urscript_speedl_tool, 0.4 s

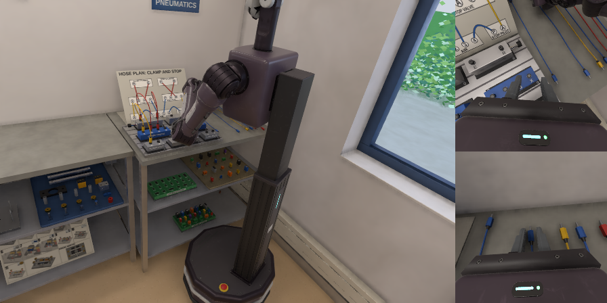R -65 754 1885, -47 57 67, 82 -1 58, 22. L -51 637 1483, -1 82 57, 100 1 2, 40. Base. Camera 1612, 7 51 86, 99 -14 0

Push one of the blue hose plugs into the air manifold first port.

speedl(in_tool([-0.008, 0.000, 0.006, 0.00, 0.00, 0.00]), a=5) # right
rq_move(205) # right
speedl(in_tool([0.000, 0.000, 0.000, 0.00, 0.00, 0.00]), a=5) # left
rq_move(162) # left
set_base([0.000, 0.000, 0.000])
